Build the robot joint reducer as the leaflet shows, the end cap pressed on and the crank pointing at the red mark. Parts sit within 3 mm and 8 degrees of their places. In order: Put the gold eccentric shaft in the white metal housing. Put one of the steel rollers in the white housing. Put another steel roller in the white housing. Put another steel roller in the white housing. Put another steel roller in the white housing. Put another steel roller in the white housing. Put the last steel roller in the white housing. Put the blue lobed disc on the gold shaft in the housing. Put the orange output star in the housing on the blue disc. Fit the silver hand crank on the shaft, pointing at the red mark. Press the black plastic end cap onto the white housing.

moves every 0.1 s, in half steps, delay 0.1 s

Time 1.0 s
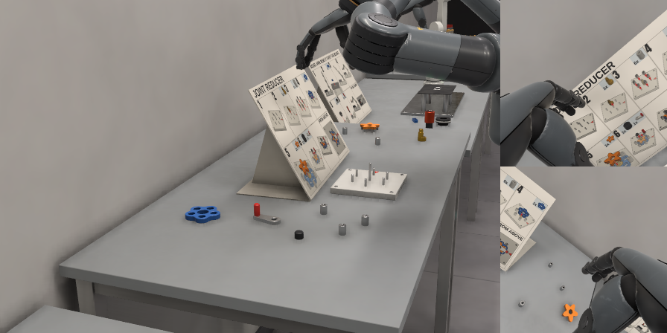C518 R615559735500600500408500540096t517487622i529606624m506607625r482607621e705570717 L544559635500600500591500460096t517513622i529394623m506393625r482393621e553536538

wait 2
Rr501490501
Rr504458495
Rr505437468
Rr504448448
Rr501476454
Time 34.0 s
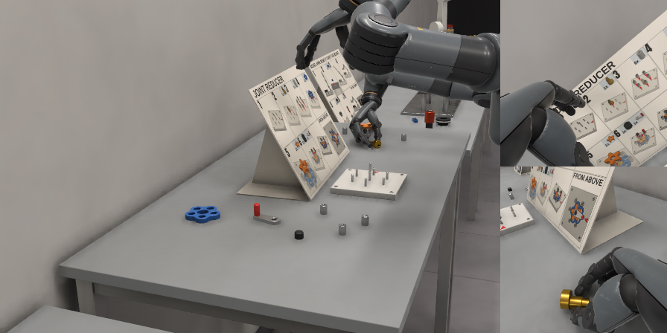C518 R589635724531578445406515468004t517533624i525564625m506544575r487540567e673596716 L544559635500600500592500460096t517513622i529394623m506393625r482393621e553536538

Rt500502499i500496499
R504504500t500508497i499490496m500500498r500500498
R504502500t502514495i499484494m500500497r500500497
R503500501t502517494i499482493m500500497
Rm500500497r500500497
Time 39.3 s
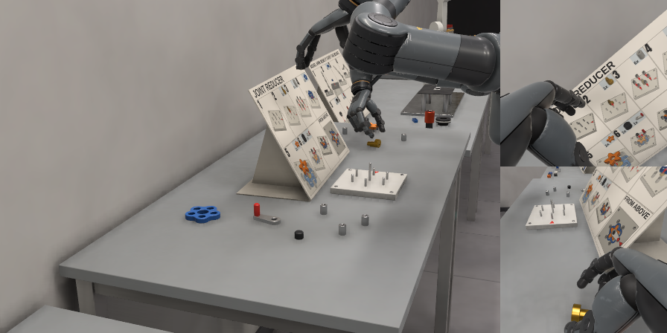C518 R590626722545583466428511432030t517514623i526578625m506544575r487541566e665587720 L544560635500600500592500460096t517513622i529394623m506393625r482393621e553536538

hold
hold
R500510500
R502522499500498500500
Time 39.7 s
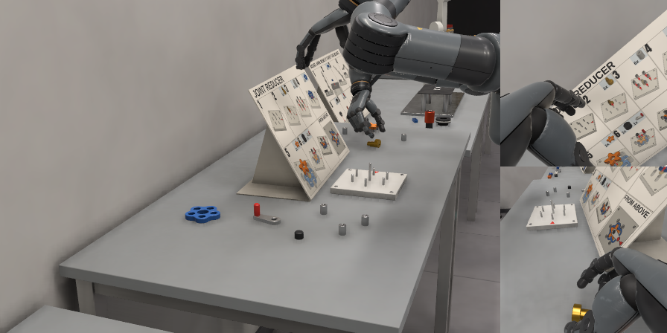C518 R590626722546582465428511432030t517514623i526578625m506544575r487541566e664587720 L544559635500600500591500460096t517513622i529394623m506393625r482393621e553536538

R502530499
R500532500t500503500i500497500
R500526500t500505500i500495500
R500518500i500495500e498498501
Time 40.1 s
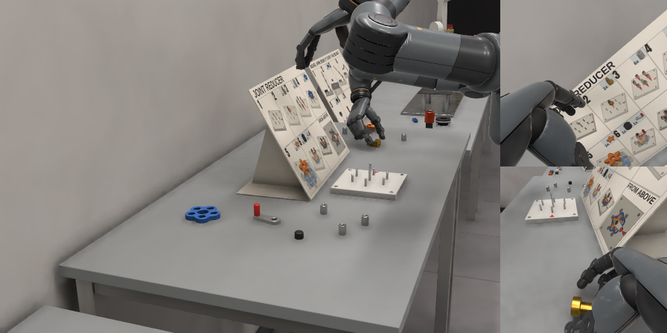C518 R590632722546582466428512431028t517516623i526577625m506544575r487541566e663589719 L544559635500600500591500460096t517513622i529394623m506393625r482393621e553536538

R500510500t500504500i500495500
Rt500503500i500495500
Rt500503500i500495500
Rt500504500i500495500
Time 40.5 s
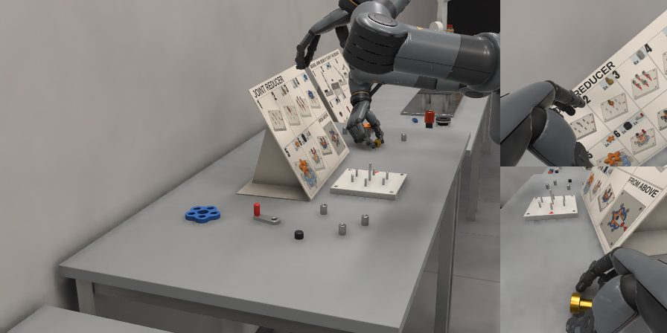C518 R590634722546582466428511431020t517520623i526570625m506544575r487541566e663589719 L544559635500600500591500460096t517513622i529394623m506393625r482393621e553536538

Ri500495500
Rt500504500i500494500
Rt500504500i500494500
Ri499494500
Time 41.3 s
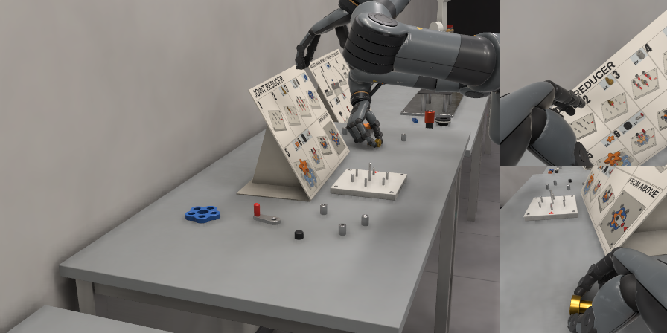C518 R590634722546582466428511431012t517524624i525562625m506544574r487541566e663589719 L544559635500600500592500460096t517513622i529394623m506393625r482393621e553536538

Rt502512498i499489497m500500497r500500497
R500492500501498502500i499490497m500500497r500500497
R500486500503498505500m500500497
R502488499506498510500m500500497r500500497
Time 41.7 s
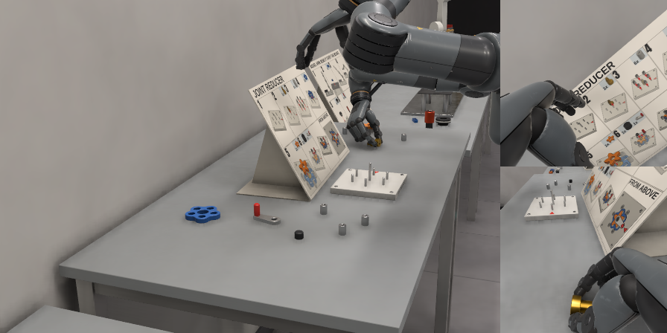C518 R590633722545583467429511431011t516525624i525562625m506544570r487541562e663588720 L544559635500600500591500460096t517513622i529394623m506393625r482393621e553536538

R503494498510498517500
R503494498513498522500m500500497r500501497
R505494497515496526500
R505494497517496529500m500500497r500501498
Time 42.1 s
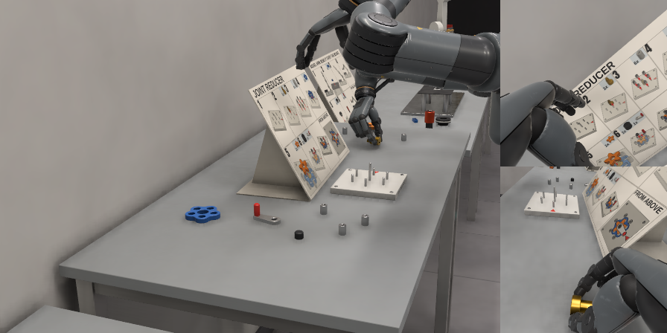C518 R590632722534591474429507430011t516525624i525562625m506544567r487541558e669588720 L544559635500600500591500460096t517513622i529394623m506393625r482393621e553536538

R505496497518496531500
R505496497519494533500
R507496496518494531500m500501499r500501499
R507496496518496531500
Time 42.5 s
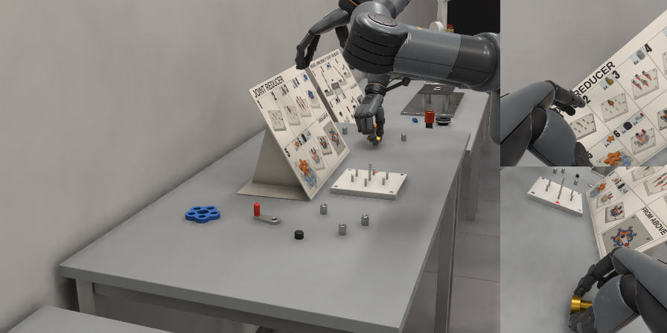C518 R590631722511599489431500428011t516525624i525562625m506544564r487542557e681589719 L544559635500600500591500460096t517513622i529394623m506393625r482393621e553536538

R507498496518496531500
R507498496518494531500
R507500496518494531500
R507500496517496532500
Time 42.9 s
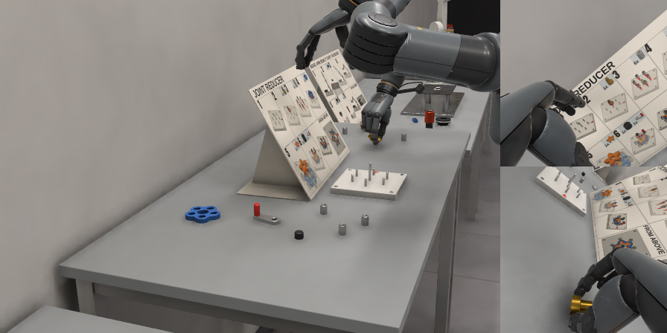C518 R591631721488599503434494425011t516525624i525561625m506545564r486543556e693590715 L544559635500600500591500460096t517513622i529394623m506393625r482393621e553536538

R509502495518496531500
R509504495519494533500
R507504496519494533500
R507506496518494531500t503512497
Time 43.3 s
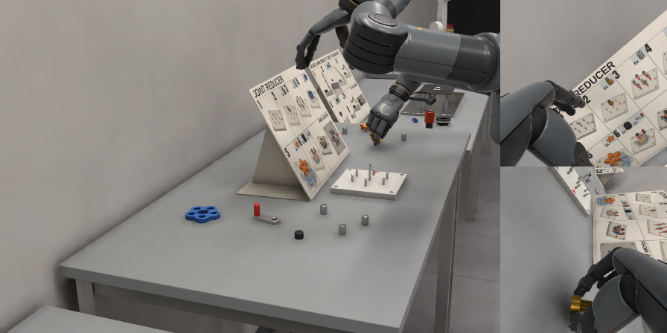C518 R591631721464592515439489422011t516525624i525561625m506545564r486543556e703594707 L544559635500600500591500460096t517513622i529394623m506393625r482393621e553536538

R505506497517496529500
R503506498515496526500
R503504498514496524500
R503504498511498519500
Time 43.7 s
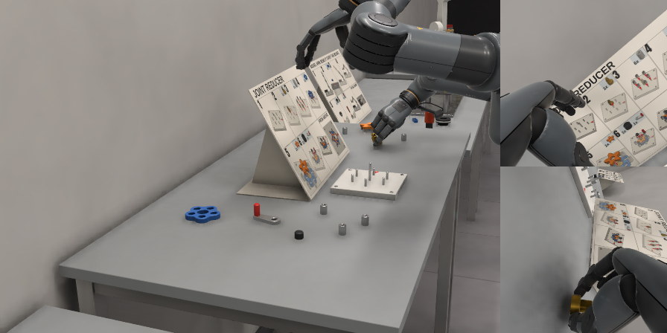C518 R592632721445580524444486418011t517526624i525562625m506545564r486543556e711599698 L544559635500600500591500460096t517513622i529394623m506393625r482393621e553536538

R503504498509498516500
R502506499506498510500
R502508499503498505500
hold
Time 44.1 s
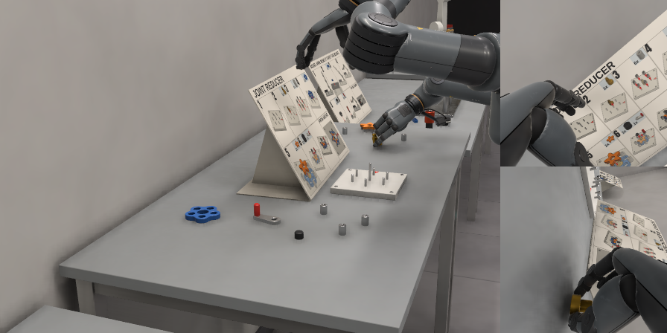C518 R592632721436572528447486417011t517526624i525562625m506545564r486543556e714602692 L544559635500600500591500460096t517513622i529394623m506393625r482393621e553536538

R500502500
hold
hold
hold
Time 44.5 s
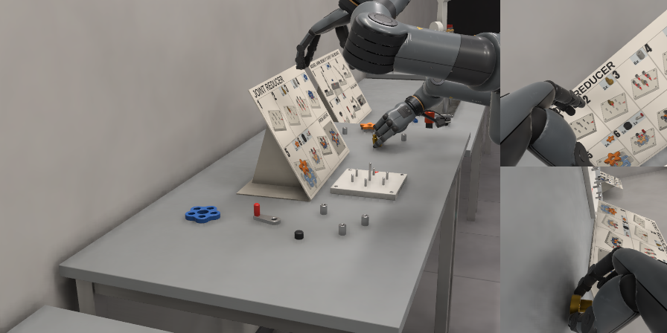C518 R592633721436571528447485416011t517526624i525562625m506545564r486543556e714602692 L544559635500600500591500460096t517513622i529394623m506393625r482393621e553536538

R499500498t502508498i499492497
Rt501503499i500497499
R500500500t500499500i500501500
Rt500499500i500502500
Rt500499500i500502500
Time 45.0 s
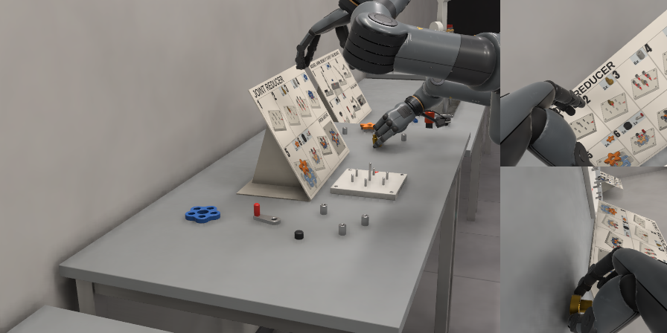C518 R592633721436572528447485416013t517524623i525563625m506545564r486543556e714602692 L544559635500600500591500460096t517513622i529394623m506393625r482393621e553536538

Rt500498500i500502500
Rt500495500i501507500m500500502r500499502
Rt500490500i501513500m500499505r500499505
Ri501512500m500500506r500499505
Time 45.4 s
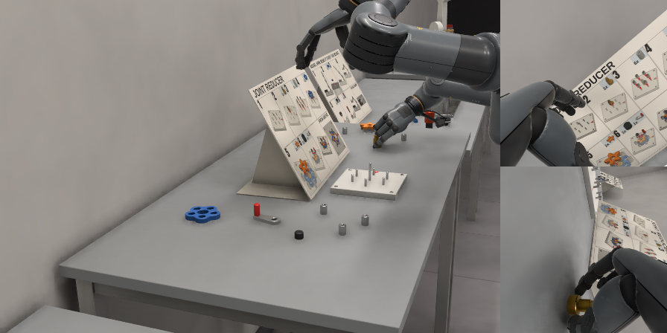C518 R592633721436572528447485416017t516522624i525566625m506545564r486543557e713602692 L544559635500600500591500460096t517513622i529394623m506393625r482393621e553536538

Rm500500506r500499505
Rt501497500m500500506r500499505
Rt501498500r500499505
Rt501498500m500500503
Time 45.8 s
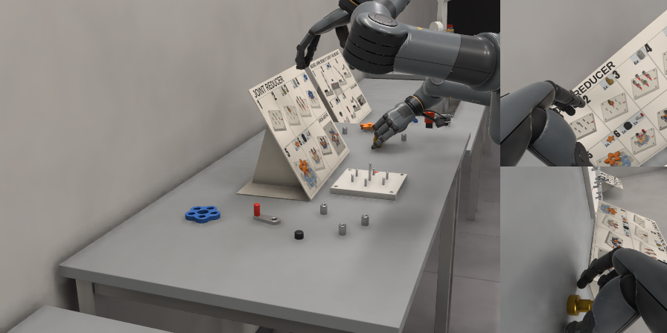C518 R592633721436571528447486416030t516514623i526578625m506544572r487541563e714602692 L544559635500600500592500460096t517513622i529394623m506393625r482393621e553536538

hold
Rm500500501
hold
R500500500
R500490500t502499501
R500478500
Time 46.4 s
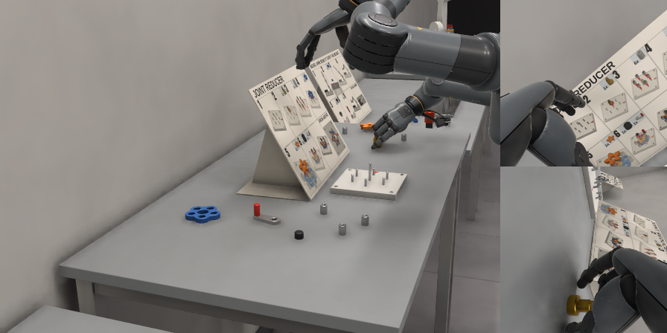C518 R592633721436572528447486416031t516513623i526578625m506544575r487540566e714602692 L544559635500600500592500460096t517513622i529394623m506393625r482393621e553536538

R500466500497504499500t500501500
R500460500496508498500t499502500
R499460498491514493500
R499464498488520491500
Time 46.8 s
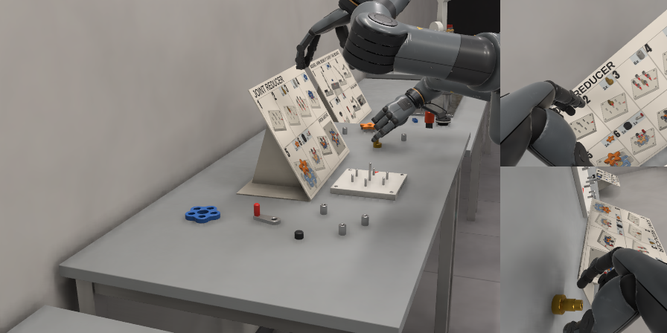C518 R592626721438573529444485418031t517513624i526578625m506544575r487540566e714600693 L544559635500600500591500460096t517513622i529394623m506393625r482393621e553536538

R499464498484524489500
R502466499484524489500
R503468498485522490500
R503474498488520491500
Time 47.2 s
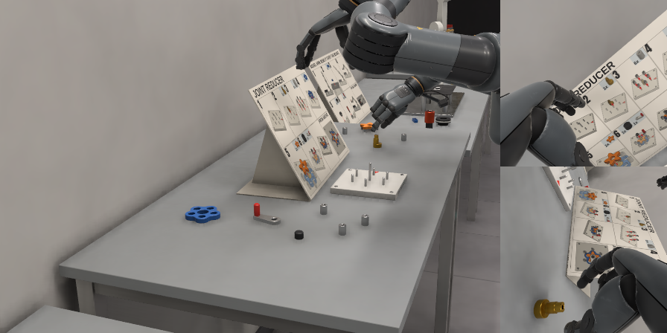C518 R592619721449581530431482430030t517514624i526578625m506544575r487541566e714598696 L544559635500600500591500460096t517513622i529394623m506393625r482393621e553536538

R502478499490516492500
R502482499492512495500
R502488499494508497500
R502492499496506498500
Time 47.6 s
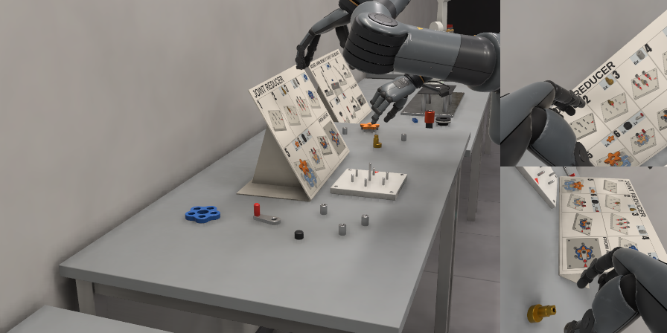C518 R593614720457586529422481441030t517514624i526578625m506544575r487541566e714597697 L544559635500600500591500460096t517513622i529394623m506393625r482393621e553536538

hold
hold
hold
Ri500501500m500500501
Rt500494500i501508501m500501511
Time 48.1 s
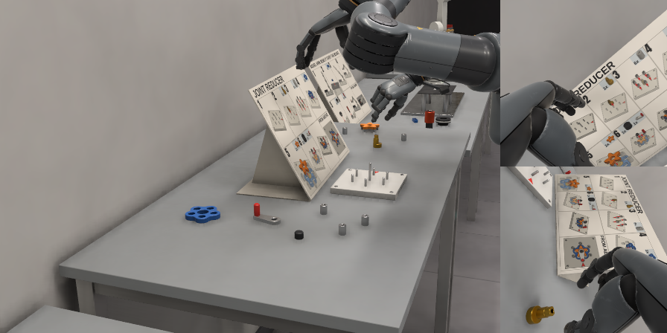C518 R594613720459587528420481443030t517514624i526578625m506544575r487541566e713597697 L544559635500600500591500460096t517513622i529394623m506393625r482393621e553536538

Rt500484500i501515501m500515534
Rt500477499i502523499m500537546
Rt500479498i502520497m500557536
Rm500544515
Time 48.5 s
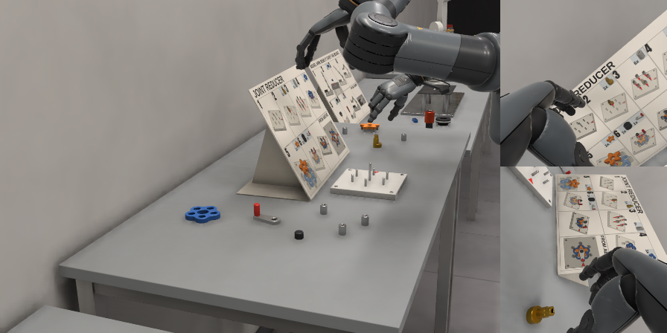C518 R594613720459587528420481443071t517496624i528599626m506567618r487541566e714597697 L544559635500600500592500460096t517513622i529394623m506393625r482393621e553536538

Rm500527501
Rm500512499
hold
hold
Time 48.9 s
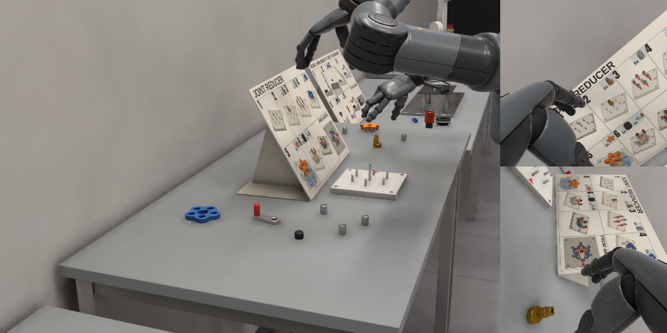C518 R594613720459587528420481443096t517488622i529603625m506605624r487541566e714597697 L544559635500600500592500460096t517513622i529394623m506393625r482393621e553536538

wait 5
R500502500499502498500t500509501i500499500m500496500
R500502500495506496500t500514501i499493500m500491500
R498504501491512493500t500516501i499490500m500488500
R498506501489516493500t500514500i499492499m500488500
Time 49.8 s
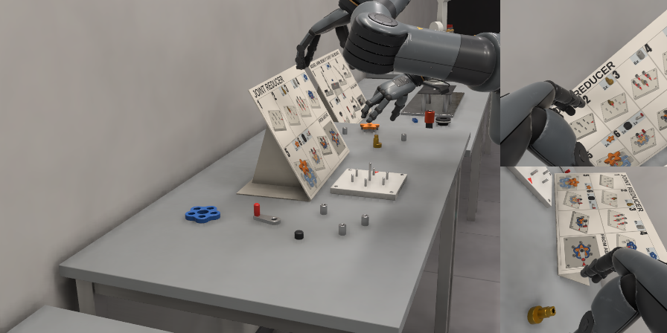C518 R594614720461588528419481445089t517496623i528599626m506603624r487541566e713597698 L544559635500600500591500460096t517513622i529394623m506393625r482393621e553536538

R498508501488520491500t500514500i499492499m500488500
R498510501485524490500t500514500i499490500m500488500
R498512501484526489500t500512500i499488500m500488500
R499514503483528487500t500504500i499488500m500488500
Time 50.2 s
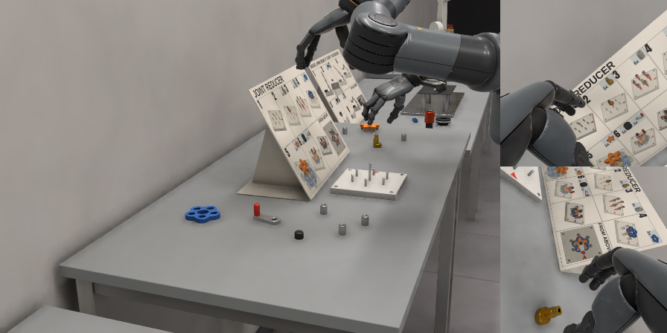C518 R594616720471593524410482460057t517513623i527587625m506587624r487541566e711598699 L544559635500600500592500460096t517513622i529394623m506393625r482393621e553536538

R498512504483528487500t500502500i499490500m500489500
R498512501481528488500t500501500i500495500m500495500
R499512503483528487500t500502500i500497500m500497500
R499512503483526487500t500499500
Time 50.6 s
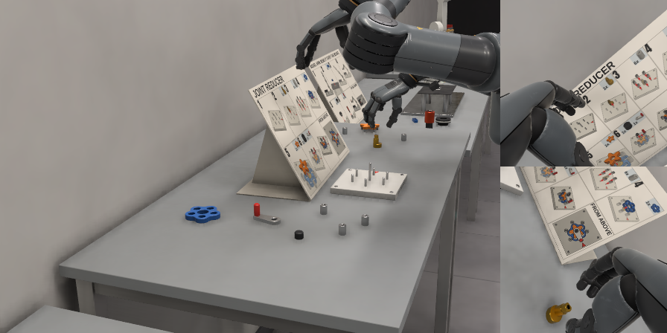C518 R594619720484598515403487482039t517519623i526574625m506574625r487540566e708599700 L544559635500600500592500460096t517513622i529394623m506393625r482393621e553536538

R499510503485522490500t500504499i500496499m500497499r500500499
R499510503488520491500t500501500i500499500m500499500r500499500
R499508503490518492500t500504500i500498500m500498500r500500499
R498506501491514493500t500500501i500502500m500501500r500500501
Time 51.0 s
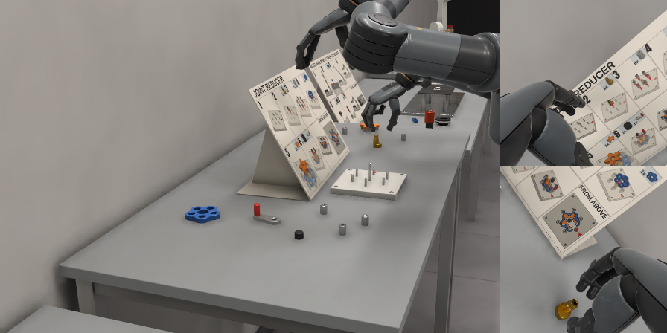C518 R594621721495600506400495500034t517521623i526571624m506572624r487540566e704600702 L544559635500600500591500460096t517513622i529394623m506393625r482393621e553536538

R500504500494508497500i500501500m500501500
R500502500496506498500t500499500
hold
hold
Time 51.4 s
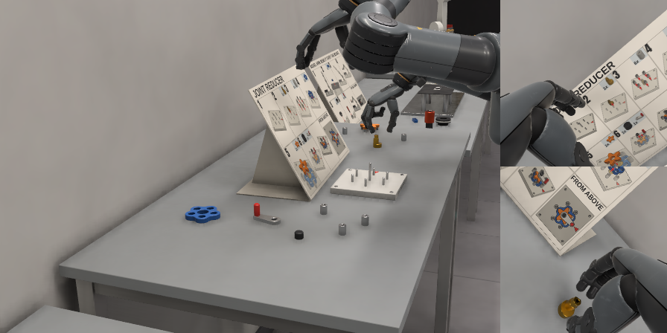C518 R594623721499600501400499508035t517521624i526573625m506573624r487540567e703600703 L544559635500600500591500460096t517513622i529394623m506393625r482393621e553536538

hold
R494508501
R487518501t500503500i500497500m500498500
R487526501t500505500i500495500m500496500
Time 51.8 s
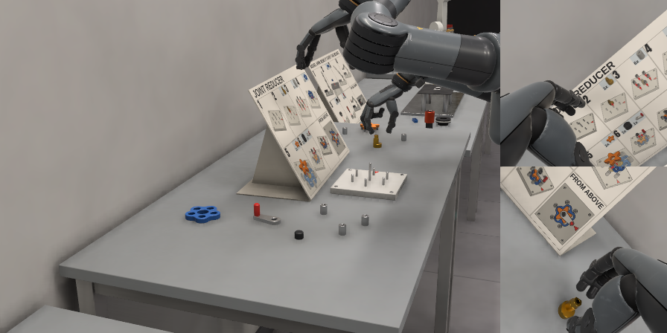C518 R593624721499600501400499509035t517521623i526573625m506573624r487540567e702600703 L544559635500600500591500460096t517513622i529394623m506393625r482393621e553536538

R488528500498500501500m500496500
R493524500t500504500i500495500m500496500
R498518501t500504500i500495500m500496500
R502512499i500495500m500496500
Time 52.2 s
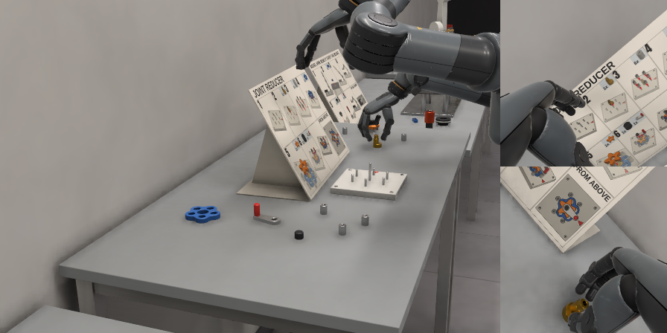C518 R591629721499600500400499509024t517526623i525567625m506568624r487540567e701602702 L544559635500600500592500460096t517513622i529394623m506393625r482393621e553536538

Rt500503500i500495500m500496500
Rt500504500i500495500m500496500
Rt500504500i500495500m500496500
Rt500504500i499495500m500496500
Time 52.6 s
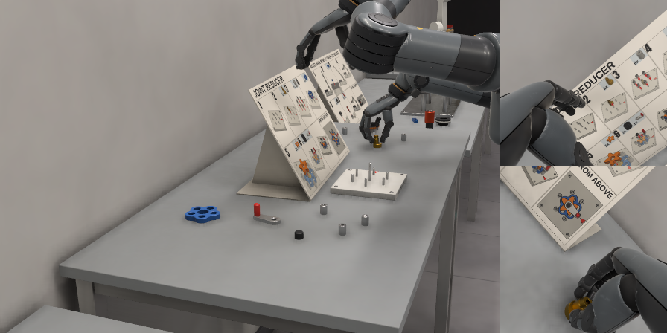C518 R591630721499600500400499509015t517531624i525560625m506563624r487540567e701602702 L544559635500600500591500460096t517513622i529394623m506393625r482393621e553536538

Rt500504500i499494500m500496500
Rt500499500i500499500m500495500
Rt500499500m500498500
R500498500t501507498i500495498m500499499r500500499
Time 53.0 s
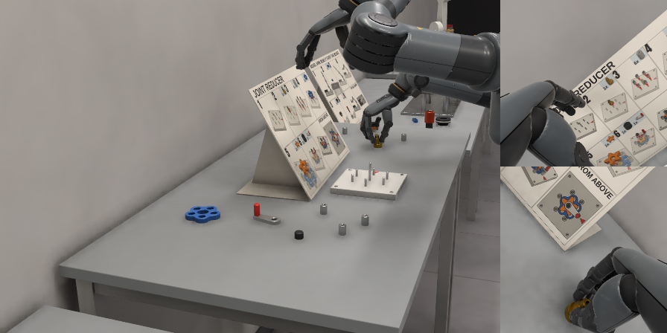C518 R591630721499600500400499509011t517531624i524558625m506559625r487540567e701602702 L544559635500600500592500460096t517513622i529394623m506393625r482393621e553536538

R499488498500498500500t501513496i499493498m500498498r500500497
R496476493500494500500t501512497
R489468481500486500500t501511497m500496498r500500497
R479466464500480500500i500494498m500495498r500500497
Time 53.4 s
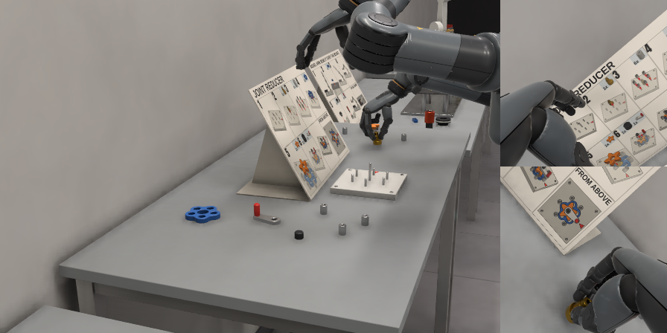C518 R590627720499600500400499505007t517534623i524556625m506560624r487540564e700602703 L544559635500600500591500460096t517513622i529394623m506393625r482393621e553536538

R470464446500474500500t501511496i499493497m500494497r500500497
R465464432497468499500t501513496i499492497m500493497r500500497
R460466421498464501500t502515495r500500497
R460470417498464501500m500493497
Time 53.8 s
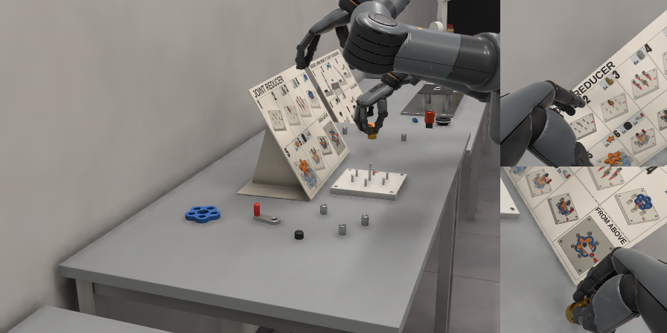C518 R584620707499600499401499484007t517534623i524555625m506559624r487540561e694599708 L544559635500600500592500460096t517513622i529394623m506393625r482393621e553536538

R463472413498462501500r500501497
R466474411498462501500
R469478407497462502500
R473480407497464502500r500501499
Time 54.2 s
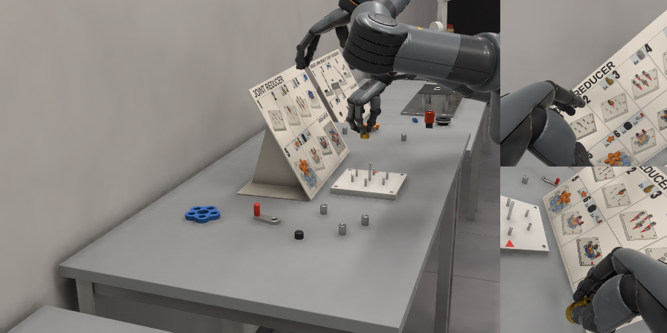C518 R576614688499600499410498457007t517535623i524556625m506559624r487541557e682598713 L544559635500600500592500460096t517513622i529394623m506393625r482393621e553536538

R476480405498464501500
R481482404498462501500
R484484402498462501500
R487488403498464501500e432510487
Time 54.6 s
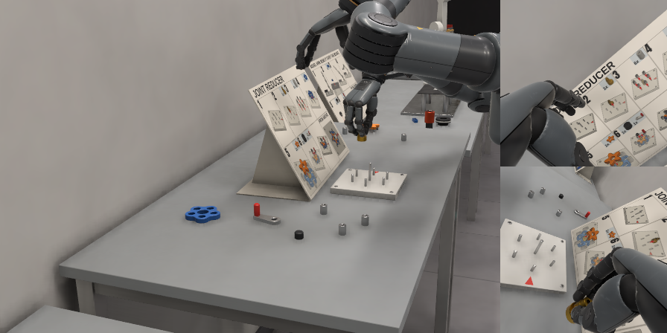C518 R572610667499600497426497433007t517535623i524556625m506559624r487542557e668598714 L544559635500600500592500460096t517513622i529394623m506393625r482393621e553536538

R492490403497464502500
R497494404497464502500
R500498414498468501500
R502502425498472501500
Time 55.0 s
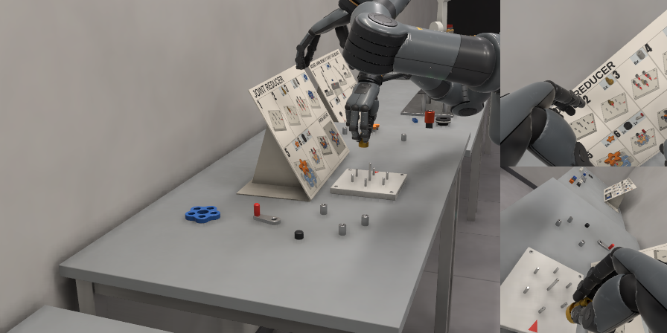C518 R570609646499600496446496416007t517535623i524556625m506559624r487542557e653600711 L544559635500600500592500460096t517513622i529394623m506393625r482393621e553536538

R502508441498478501500
R501512455498482501500
R501514474498488501500
R502514487500492500500
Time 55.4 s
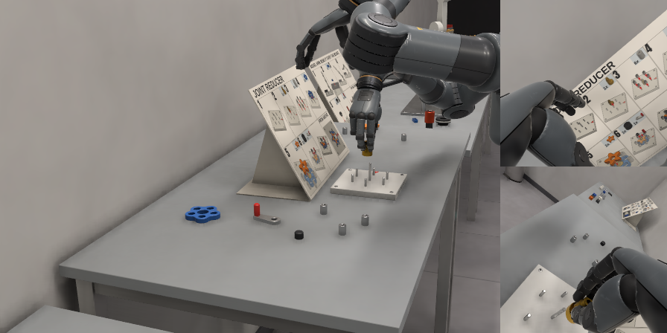C518 R571611634499600495460496408007t517535623i524556625m506559624r487542557e645600707 L544559635500600500592500460096t517513622i529394623m506393625r482393621e553536538

R501508495499496498500
hold
hold
R507506500500504500500
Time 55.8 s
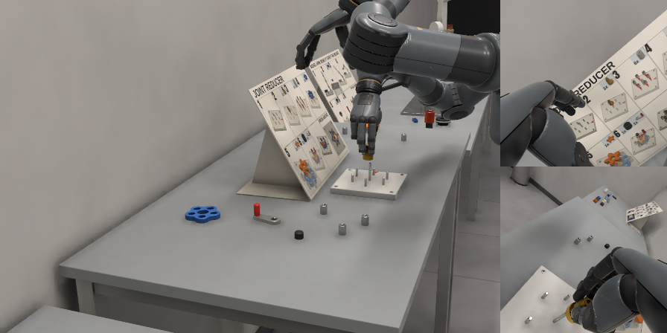C518 R571612633500600495463495407007t517535623i524556625m506559624r487542557e644601706 L544559635500600500591500460096t517513622i529394623m506393625r482393621e553536538

R513512502499506498500
R510518501
R504516500
R502510499
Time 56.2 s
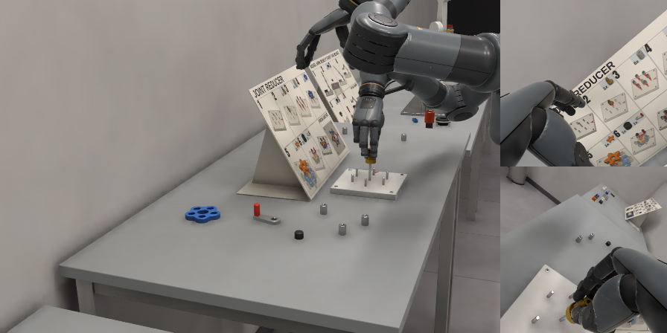C518 R573615633501600494460495408007t517535623i524556625m506559624r487542557e647602706 L544559635500600500591500460096t517513622i529394623m506393625r482393621e553536538

R500504500
hold
hold
R500508500
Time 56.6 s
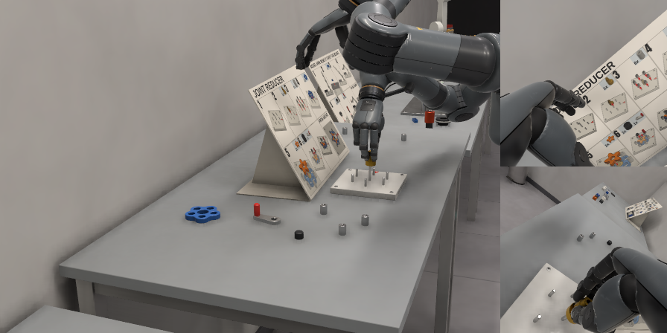C518 R573616633501600494460495408007t517535623i524556625m506559624r487542557e648602706 L544559635500600500592500460096t517513622i529394623m506393625r482393621e553536538

R500518500
R500524500
R502526499
R502526499
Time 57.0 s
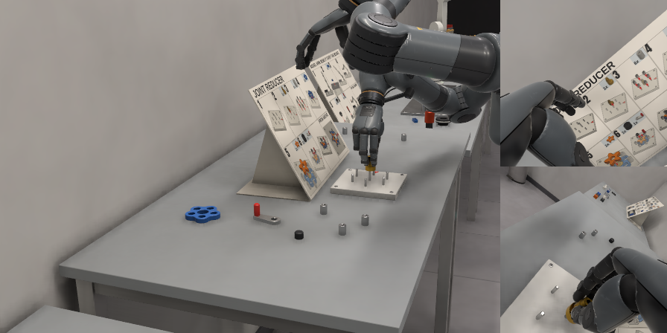C518 R573620634501600495460495408006t517534623i524555625m506559624r487542557e649603706 L544559635500600500591500460096t517513622i529394623m506393625r482393621e553536538

R502524499
R502520499
R502518499t502510497i500494498m500494498
R502512499t501504499i500498499m500498499
